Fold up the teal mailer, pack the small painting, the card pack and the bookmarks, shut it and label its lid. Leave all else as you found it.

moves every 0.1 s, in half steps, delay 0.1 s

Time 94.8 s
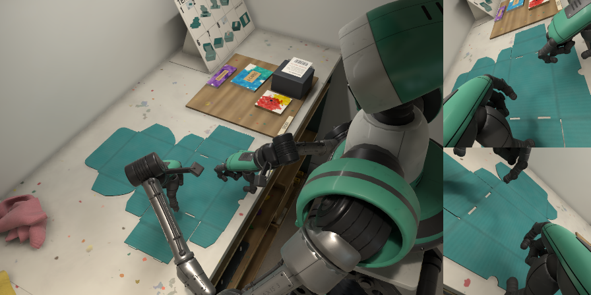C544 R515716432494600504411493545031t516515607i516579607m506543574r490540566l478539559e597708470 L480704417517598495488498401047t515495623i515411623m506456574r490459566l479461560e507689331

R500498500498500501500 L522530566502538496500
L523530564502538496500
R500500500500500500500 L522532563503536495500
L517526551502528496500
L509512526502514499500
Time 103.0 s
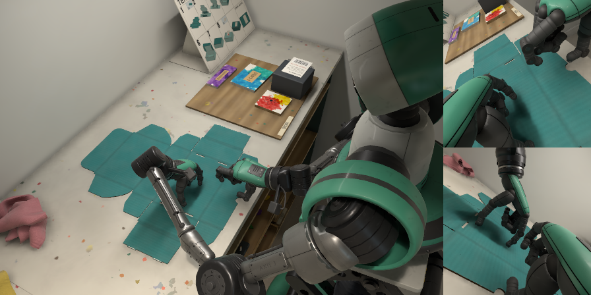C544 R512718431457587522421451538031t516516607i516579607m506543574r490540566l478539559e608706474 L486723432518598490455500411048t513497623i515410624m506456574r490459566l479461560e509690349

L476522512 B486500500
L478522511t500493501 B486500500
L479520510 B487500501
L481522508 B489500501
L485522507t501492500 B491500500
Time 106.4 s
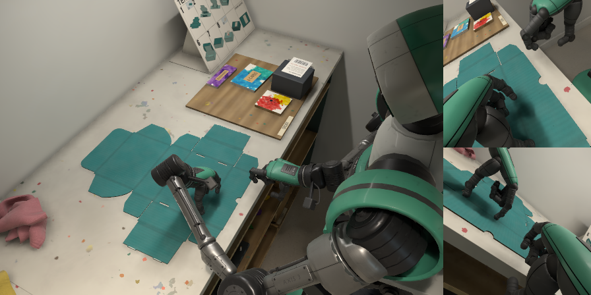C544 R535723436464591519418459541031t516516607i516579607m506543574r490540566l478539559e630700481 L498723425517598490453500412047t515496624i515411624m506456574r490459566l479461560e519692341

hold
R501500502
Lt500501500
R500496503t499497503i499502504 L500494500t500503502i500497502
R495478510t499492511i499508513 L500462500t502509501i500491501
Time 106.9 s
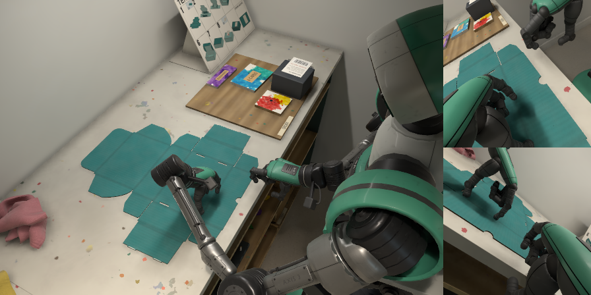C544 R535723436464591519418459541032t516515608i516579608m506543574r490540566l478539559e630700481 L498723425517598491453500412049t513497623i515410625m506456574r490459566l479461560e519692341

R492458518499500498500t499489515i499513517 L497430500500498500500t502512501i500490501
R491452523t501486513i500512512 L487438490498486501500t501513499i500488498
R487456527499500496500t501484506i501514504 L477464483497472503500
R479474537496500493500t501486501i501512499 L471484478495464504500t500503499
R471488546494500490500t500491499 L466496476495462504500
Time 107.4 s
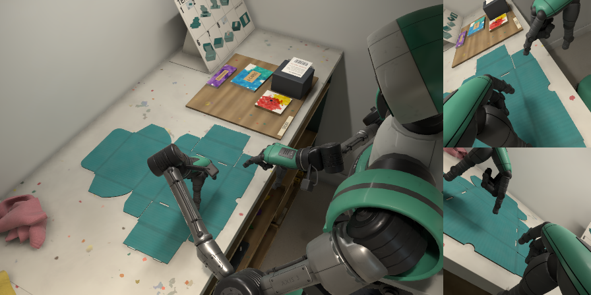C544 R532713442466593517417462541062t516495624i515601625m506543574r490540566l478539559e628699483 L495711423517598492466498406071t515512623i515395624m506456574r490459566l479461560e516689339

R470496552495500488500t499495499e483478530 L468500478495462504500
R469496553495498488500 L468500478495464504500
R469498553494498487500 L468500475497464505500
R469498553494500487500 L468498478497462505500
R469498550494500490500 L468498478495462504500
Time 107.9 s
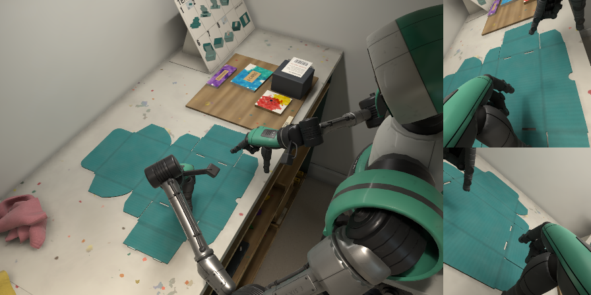C544 R525712456478597512413475542070t515488623i515601625m506543574r490540566l478539559e624693491 L485711417515599494501494400072t515512623i515394624m506456574r490459566l479461560e518690331

R469498550494498490500 L468498478495462504500
R469498553495498488500 L469500476495462507500
R469498553495500488500 L469500476495464507500
R470500552495500488500 L469498476495464504500
R470500552494500487500 L468498478495462504500
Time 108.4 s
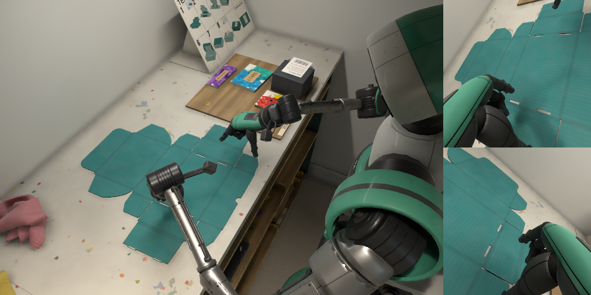C544 R517712470489599506411487543070t515488623i515601625m506543574r490540566l478539559e619689495 L476710411513599495537491407072t515512623i515394624m506456574r490459566l479461560e519690325

R470498552494500487500 L468500478497462505500
R470498552495498488500 L468500478497462505500
R469500550494498490500 L468500478495462504500
R468502549494500490500e470484508 L469500476494464505500
R471504549497500490500 L469500476494464505500
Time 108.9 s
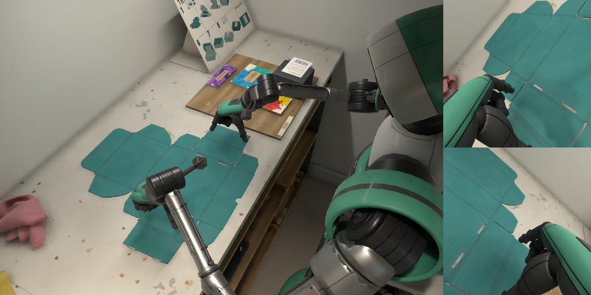C544 R509713484500600500409501542070t515488623i515601625m506543574r490540566l478539559e612686497 L467710405511599496568490427072t515512623i515394624m506456574r490459566l479461560e520690323

R472506547497500490500 L469500479497462505500
R477516535496500493500 L469500479497462505500
R483524520 L471506478495464504500
R488530513499500498500 L475528487497476503500
R489530509 L482550494497488503500
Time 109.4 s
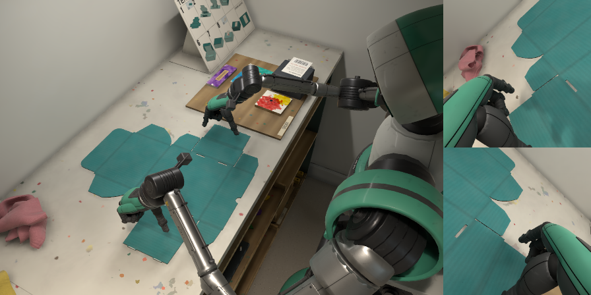C544 R503718494508600496410509542070t515488623i515601625m506543574r490540566l478539559e605684497 L458713399508600496589491455072t515512623i515394624m506456574r490459566l479461560e521690324

R495526504 L493544498498494501500
R501520502 L502526499
R507514499 L506514498
R510510497 L509510495
R510506494 L512506495
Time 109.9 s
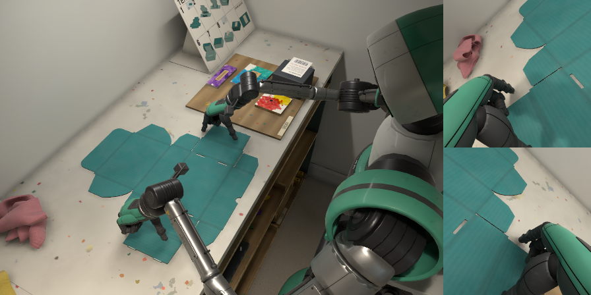C544 R503723494508600496410509542070t515488623i515601625m506543574r490540566l478539559e605685496 L457720398508600495590491458072t515512623i515394624m506456574r490459566l479461560e523692323

R513502491i500505498 L513502494
R524502488i500505498 L521498490
R532502485i500505498 L526498488500502500500
R535502483500502497500i500505498 L528498487
R536500480 L528500487500502500500
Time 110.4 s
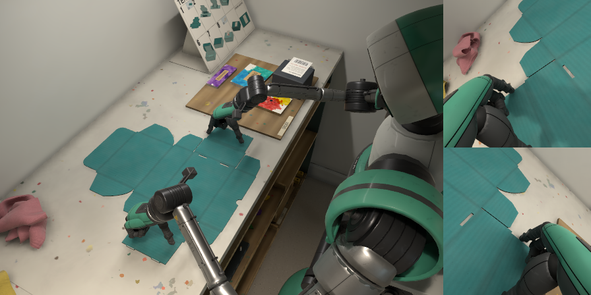C544 R509724491507600497410508542071t515488623i515605624m506543574r490540566l478539559e610686497 L462721396507600496590491457072t515512623i515394624m506456574r490459566l479461560e525693319

R535500483499502498500 L528500487
R534500484500502500500 L530500485500502500500
R535500486500502500500 L531500487499504498500
R534500484499502498500 L528500487
R521500490 L518500493
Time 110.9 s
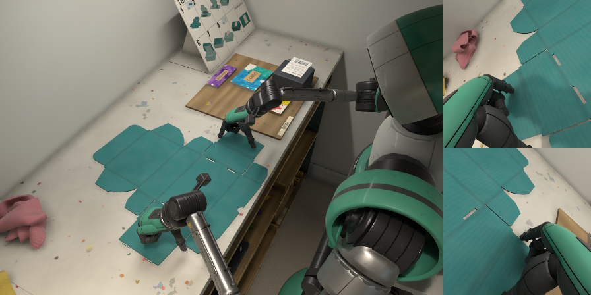C544 R519724486507600496411508544072t515488623i515606623m506543574r490540566l478539559e620685498 L471721392507600495589491455072t515512623i515394624m506456574r490459566l479461560e530693312

Ri500502499 L506500498500500500500
hold
Ri500502499
hold
hold
hold
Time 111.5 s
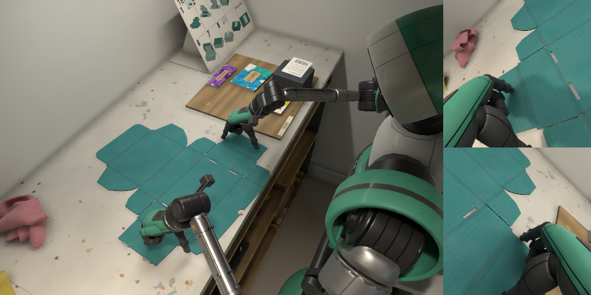C544 R520724486508600496411509544072t515488623i515606623m506543574r490540566l478539559e620685498 L472721391507600495589491455072t515512623i515394624m506456574r490459566l479461560e531693311

hold
hold
hold
hold
hold
Ri500503498
Ri500504498
Ri500504498
hold
Ri500505498
Ri500505497
hold
hold
hold
hold
Ri500505497
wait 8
L475496511500510500500
L449494520500518500500
L440494525500520500500
L444496527500518500500
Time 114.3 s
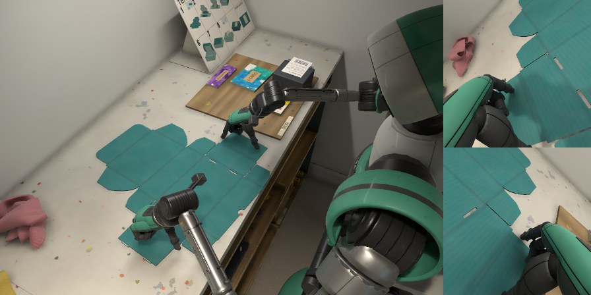C544 R520724486508600496411509544073t515488623i515607623m506543574r490540566l478539559e620685498 L463720395507600494584491446072t515512623i515394624m506456574r490459566l479461560e525692316

L450498527
L458502525
L476512515501500502500
L494520505
L508516493
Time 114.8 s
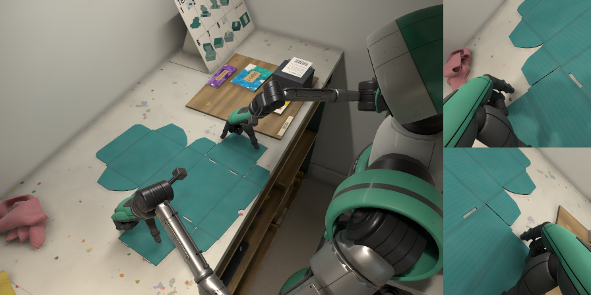C544 R520724486508600496411509544073t515488623i515608623m506543574r490540566l478539559e620685498 L454722400507600494581491442072t515512623i515394624m506456574r490459566l479461560e521690324

Ri501505498 L516504489
L524500485500496500500
L530502480500492500500
Ri500501499 L533500480500490500500
Ri500498501 L536500480500490500500
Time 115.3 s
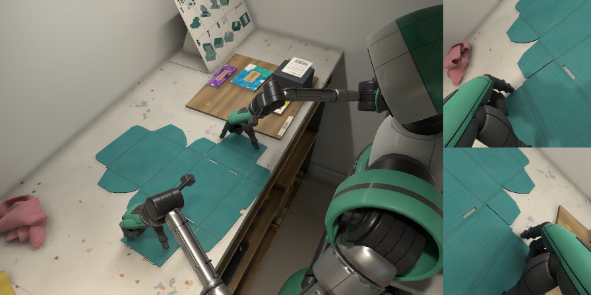C544 R520724486508600496411509544074t515488623i516610622m506543574r490540566l478539559e620685498 L460723396506600495583492445072t515512623i515393623m506456574r490459566l479461560e524692319

Ri499497501 L536500480500490500500
L534500481499490498500i500502501
Ri499497501 L533500480499490498500i501502501
L531500481499492498500
L519500489499494498500
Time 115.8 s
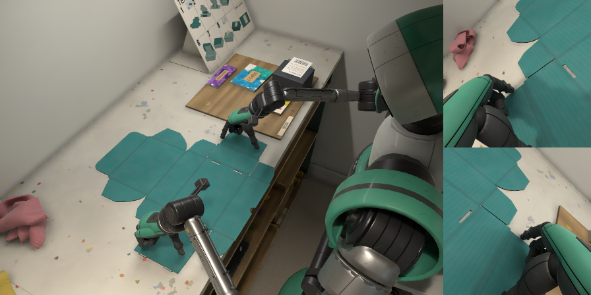C544 R520724486508600496411509544073t515488623i515607623m506543574r490540566l478539559e620685498 L470723390507600495588492454072t515512623i516394623m506456574r490459566l479461560e531693311

Ri500497501 L506500495i500502501
hold
L500500500
hold
R502500499i501498501
Li499502500
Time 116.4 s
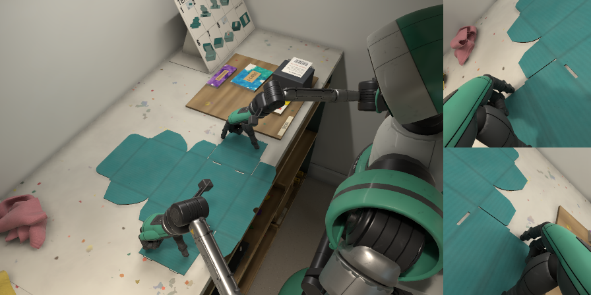C544 R520724486508600496411509544072t515488623i515606623m506543574r490540566l478539559e620685498 L471723390507600495589491455071t515512623i516394624m506456574r490459566l479461560e532693310

hold
R500496500 L500490503
R499486498 L497468505
R496478498 L501452510502504499500i500499500
R494474500i500501500 L512448511502514499500i500498500
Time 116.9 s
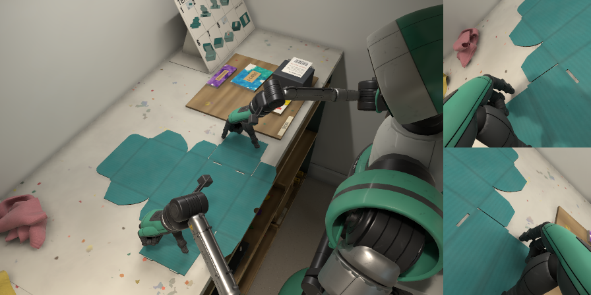C544 R520722485508600496411509544071t515488623i516604624m506543574r490540566l478539559e620685498 L470719390508600495589491455071t515512623i515396624m506456574r490459566l479461560e530693311

R499474496501500502500 L520458514503522497500
R504474486 L518480521505530496500
R510474481501500502500 L516496525505534496500
R512474477501500504500 L518504527505534496500
R515480474501500504500 L518504527503534495500
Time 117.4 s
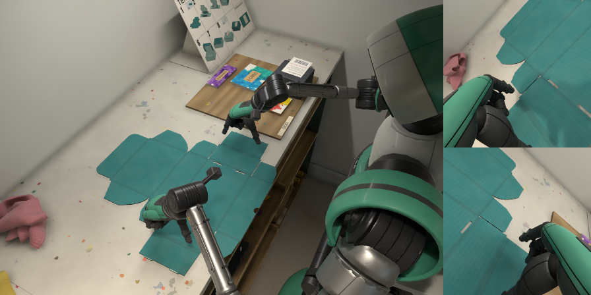C544 R521714482506600497411506545071t515488623i516604624m506543574r490540566l478539559e619684499 L476712397509599496572490432072t515512623i515394624m506456574r490459566l479461560e527691312

R514488467502500506500e505498503 L518502527503536495500
R514496461504500507500e504502499 L518502527505536496500
R513500457504500507500e506510492 L518502527505534496500
R515504453504500507500 L519500528505534496500
R515506453504500507500 L519502528505534496500
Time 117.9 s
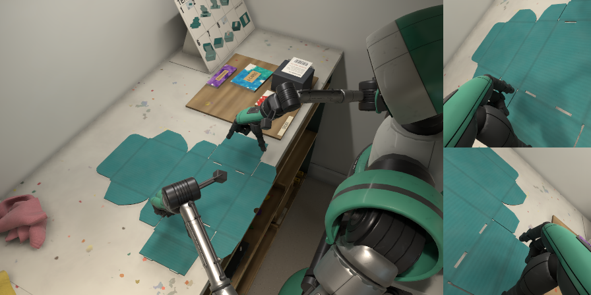C544 R524713471499600501411499545071t515488623i516604624m506543574r490540566l478539559e621686497 L481713404512599495545490411072t515512623i515394624m506456574r490459566l479461560e524691316

R515508453504500507500 L518502527505534496500
R513506454505500509500 L518504527503534495500
R513506454505500509500 L518502527503534495500
R513506454504500507500 L518502527506536495500
R515508453504500507500 L518502527506536495500
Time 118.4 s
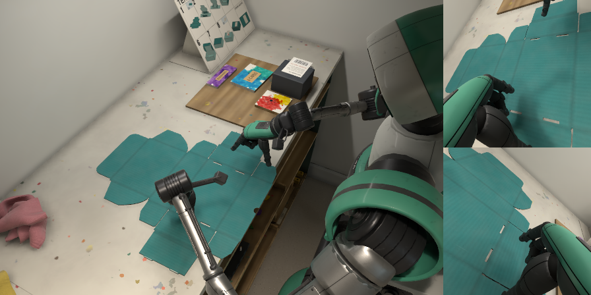C544 R527715458491600505411490545071t515488623i516604624m506543574r490540566l478539559e622691493 L486714411515599494513492401072t515512623i515394624m506456574r490459566l479461560e521691322

R515508453504500507500 L518502527505534496500
R513506454504500507500 L518502527505534496500
R511506454505500509500 L519502528505534496500
R511508454505500509500 L519504528503534495500
R513506454504500507500 L516504528503534495500
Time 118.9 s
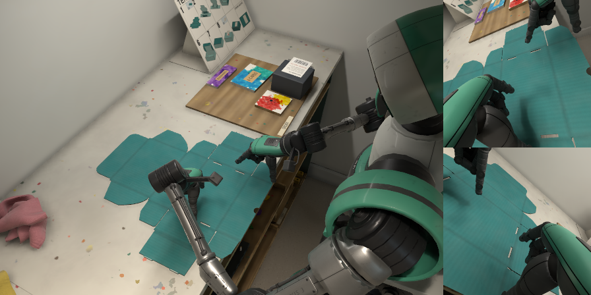C544 R530717446483598509412481544071t515488623i516604624m506543574r490540566l478539559e621696487 L492715419517598493480496402072t515512623i515394624m506456574r490459566l479461560e518690332

R515504453502500509500 L516502528505534496500
R513506454503498510500 L519502528503536497500
R510506462504498507500e494510484 L514502522503528497500
R506504482 L508500512502514499500
R502500496
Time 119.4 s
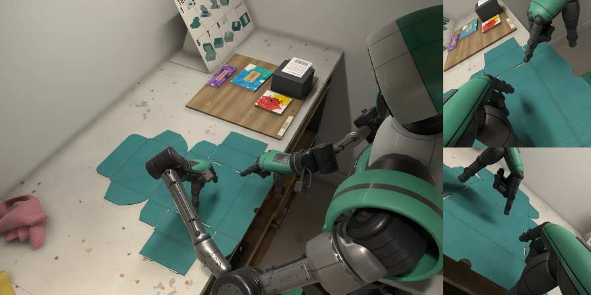C544 R533718436477597512414474543071t515488623i516604624m506543574r490540566l478539559e620700482 L495715425517598491455500411072t515512623i515394624m506456574r490459566l479461560e516688341

hold
hold
R502518499504500507500t500505501i499495501 L502526496500498497500t500490501i500505501
R505536496507500515500t500510501i499490501 L505552493502498496500t500485502i500510502
R506542498507500515500t500512501i500489500 L505552493t500486500i500512501
R503536497505500509500t500511499i500493498 L503536497t500495500i500506500
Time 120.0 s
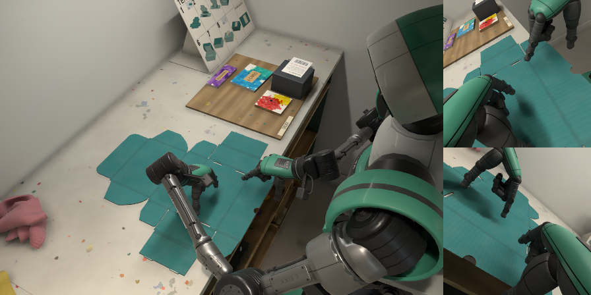C544 R533723435471594515415467542059t515496624i515595626m506543574r490540566l478539559e625700482 L496723424519598491455501411056t515501625i515402625m506456574r490459566l479461560e518691340

R496532501504500505500t500511493i500492490 L502524499t500496499i500505500
R488526505t500512486i501488483 Lt499491501i500505501
R479514510t501512490i500491494 Lt500479500i501517501m500500497r500500497l500500498
R475500511498500501500t500513497i501488498m500500498r500500498l501500498 Lt501469498i502528499l501500497
R479484510t501520494i503481493m500500497r500500497e485496507 Lt501465497i502531498m500500497r500500497
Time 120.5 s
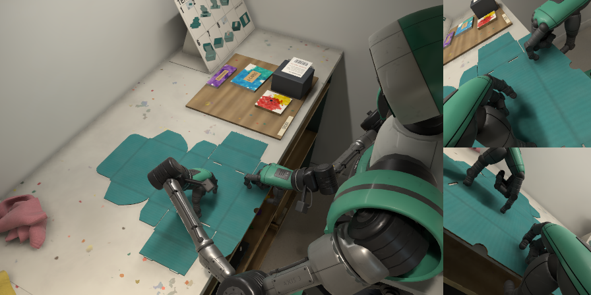C544 R531729437467593518417463541031t516515613i515578614m506543574r490540566l478539559e625700482 L496723424518598492455501411052t516499624i515408626m506456573r490459565l479461559e518691340

R487474506t502521491i504480488m500500497r500500497l501500497e482496507 Lt500472496m500500497r500500497l501499497
R485462507499500496500t502518488i503486486m500500497r500500497 Lt499490498i500510499m500500497r500500497
R475452511496500493500t500490497i498516501m500500502r500500502l500500502 Lt496525502i499484499m500500504r500500502l500500502
R468456515493500485500t499483499i497521506m500500502r500500502l500500502 Li498478499r500501503l500500503
R466466516489500475500t498481499i497518505m500500502r500500502 Lt496526501i498475498
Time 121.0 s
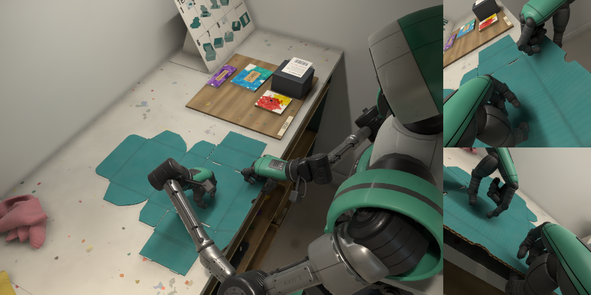C544 R527722439470594516416466542009t517528607i519561602m506543571r490540563l479539557e621699483 L497723425519598494455503411015t516472622i516427624m506457570r490460562l479460556e518691340

R469476513487500469500t498491497m500500502r500500502l500500501 Lt496530501i499484498r500500502l500500502
R471482512484500469500t498497496 L498522491t495533500i501500500
R469488510483500467500t499499496 Lt496531499i501506501l500501501
R468494509484500466500t499501496 Lt497529497i501507501
R467498510484500466500t499501496 Lt499525497i500504501
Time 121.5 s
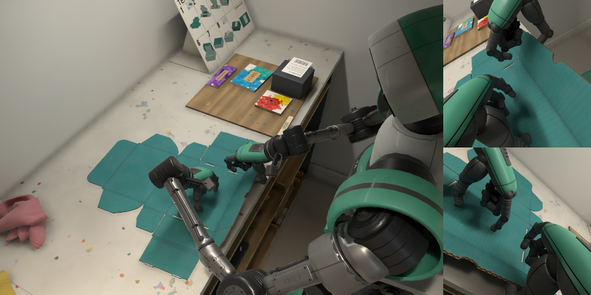C544 R521717442495600503411494545036t516510608i516579607m506543574r490540566l479539559e608700480 L497723425518598492455501411043t512489623i515407623m506456574r490460566l479461560e518691340

R465502514485500468500t500501496 Lt503518497
R462508520485500468500t500501496e445484492 Lt504497501
R458518525485500468500t501502495 Lt503487503i500505501
R454526526485502470500 Lt502484504i500506501
R456532522486502475500t500500496 Lt501481503i500508501
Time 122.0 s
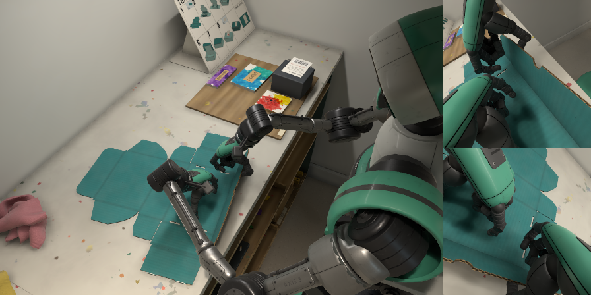C544 R512719445528595487415531542031t516515607i516579607m506543574r490540566l479539559e590696476 L496724424518598493455502411064t514510621i515405624m506456574r490460566l479461560e518691340

R470524515491500484500 Lt501480501i500509501
Lt501479501i500510501
Rt500498497 Li500511501
R497506505 Lt500484500i501512501
R497506503503500500500 Lt499485499i501512500
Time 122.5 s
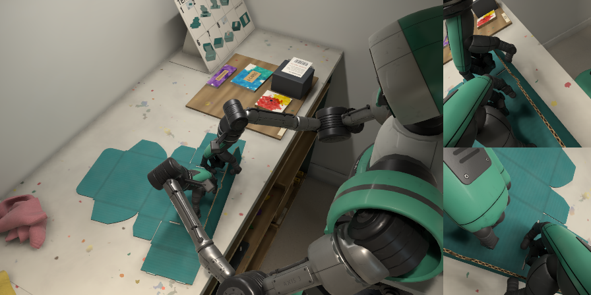C544 R508722447537591481418541540030t516516607i516579607m506543574r490540566l479539559e586695474 L496723424518598491455500411054t516501623i515407624m506456574r490460566l479461560e518691340

R500500497506490510500t500497497 Li500512500
R502492490510480521500 Lt497488499i500511500
R505488488511476525500t500497497
R508488488511478528500
R512490490510488531500 Lt496492499i500507500
